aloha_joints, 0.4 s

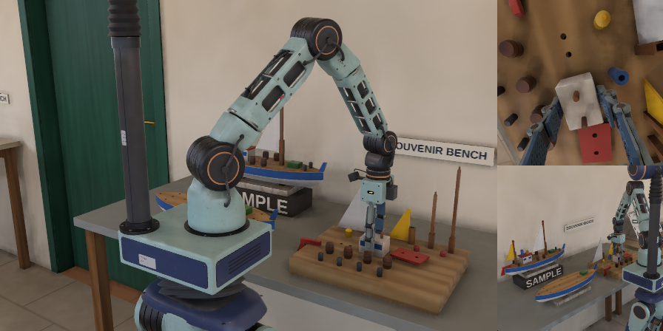R joints 32 39 6 107 -7 35 -112, 456 -215 36, 0 0 -100, 100 0 0, 56. Torso joints 445. Base. Camera -812 -680 609, 79 55 -26, 57 -82 -1
[0.559, 0.672, 0.112, 1.869, -0.117, 0.606, -1.947, 0.40, 0.445, 0.000, 0.000, 0.000]

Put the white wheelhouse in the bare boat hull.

[0.559, 0.672, 0.112, 1.869, -0.117, 0.606, -1.947, 0.30, 0.445, 0.000, 0.000, 0.000]
